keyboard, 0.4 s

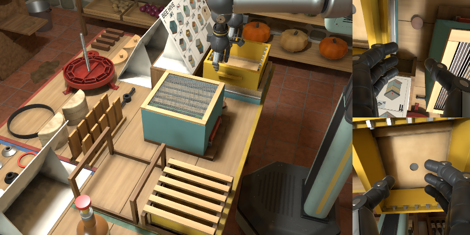R 258 859 1418, 0 100 -2, 38 1 93, 46, tips 0 -35 145, 23 29 146, 0 29 147, -23 29 146. L 175 839 1211, 5 99 10, -37 11 -92, 42, tips 0 31 145, 23 -28 147, 0 -29 146, -23 -28 147. Base. Camera 1084, 0 69 72, 100 1 0

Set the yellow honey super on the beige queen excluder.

R> d63 f19 w85 i3 l1 x4 thumb 0 1 1 index 0 3 1 middle 0 3 1 ring 0 3 1 L> d57 f32 w72 k2 j1
